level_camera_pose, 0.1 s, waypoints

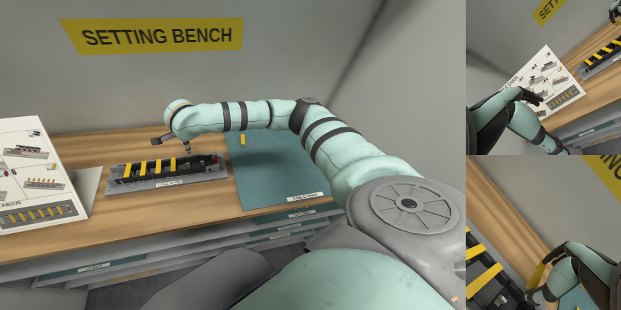R -133 438 396, -1 100 1, -25 -1 97, 35, tips 12 6 105, 13 70 105, 6 37 53. L -435 276 6, 0 100 -1, 49 -1 -87, 81, tips 13 10 103, 18 -89 104, 3 -90 105. Base. Head -29 47. Camera 540, 3 78 62, 100 -4 0
R467609349499600501475499597035t500500500i500500500m500500500 L391569251500600499549499413081t500500500i500500500m500500500 B500500500 E500500

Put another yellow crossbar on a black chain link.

R466617338500600500479500598021t501516499i501486499m500500501 L391569252500600500548500412081 E503500
